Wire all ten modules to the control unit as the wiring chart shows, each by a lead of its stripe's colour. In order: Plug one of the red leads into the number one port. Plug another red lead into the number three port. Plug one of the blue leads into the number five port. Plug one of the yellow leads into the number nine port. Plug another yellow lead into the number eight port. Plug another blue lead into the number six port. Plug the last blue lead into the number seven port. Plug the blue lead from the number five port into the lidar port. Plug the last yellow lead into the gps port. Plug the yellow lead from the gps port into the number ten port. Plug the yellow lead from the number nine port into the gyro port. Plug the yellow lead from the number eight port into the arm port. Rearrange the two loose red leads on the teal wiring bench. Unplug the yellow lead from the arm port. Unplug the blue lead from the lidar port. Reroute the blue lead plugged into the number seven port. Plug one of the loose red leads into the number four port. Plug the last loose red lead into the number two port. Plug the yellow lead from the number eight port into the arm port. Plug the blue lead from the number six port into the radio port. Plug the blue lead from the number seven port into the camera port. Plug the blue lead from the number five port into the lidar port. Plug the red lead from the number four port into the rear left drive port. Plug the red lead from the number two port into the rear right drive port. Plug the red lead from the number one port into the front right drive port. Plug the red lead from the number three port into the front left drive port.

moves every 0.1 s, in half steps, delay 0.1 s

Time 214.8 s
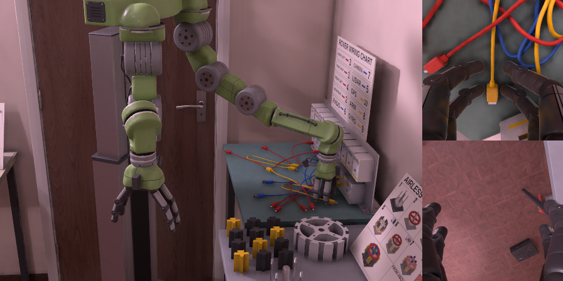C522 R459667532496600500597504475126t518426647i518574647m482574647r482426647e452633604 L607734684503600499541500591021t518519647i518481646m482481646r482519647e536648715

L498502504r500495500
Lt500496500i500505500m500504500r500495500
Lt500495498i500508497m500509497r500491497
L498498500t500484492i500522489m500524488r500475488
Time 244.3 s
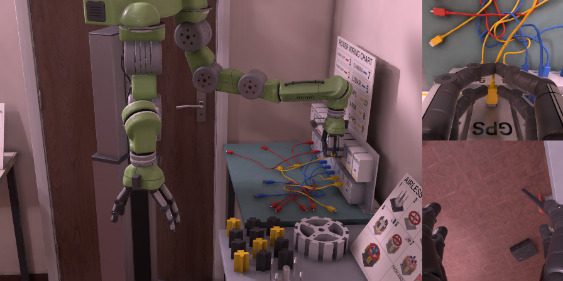C522 R459667532496600500597504475126t518426647i518574647m482574647r482426647e452632604 L611699703501600501480499598000t518507643i518498641m482488645r482513645e538635723

hold
hold
hold
hold
hold
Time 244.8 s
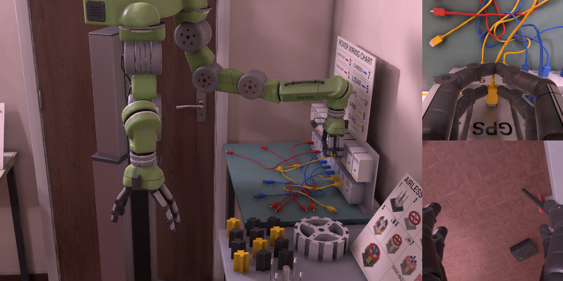C522 R459667532496600500597504475126t518426647i518574647m482574647r482426647e452632604 L611699703501600501480499598000t518507643i518498641m482488645r482513645e538635723

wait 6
L502498504
L504498504
L506498504
L508498504
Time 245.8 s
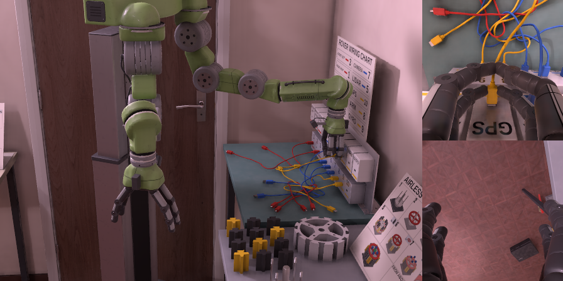C522 R459667532496600500597504475126t518426647i518574647m482574647r482426647e452632604 L611699703501600501480499598000t518507643i518498641m482488645r482513645e538635723

L508498504
L510498504
L512498504
L512498504
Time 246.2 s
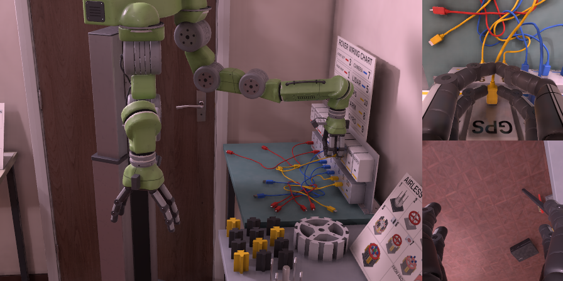C522 R459667532496600500597504475126t518426647i518574647m482574647r482426647e452632604 L612699703500600502480499598000t518507643i518498641m482488645r482513645e539635723

L512498504
L512498504
L512496504
hold
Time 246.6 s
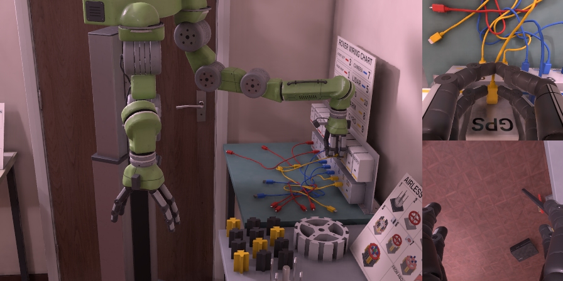C522 R459667532496600500597503475126t518426647i518574647m482574647r482426647e452633604 L613699703500600501480499598000t518507643i518498641m482488645r482513645e541634723

hold
hold
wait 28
L510498504
L508498504
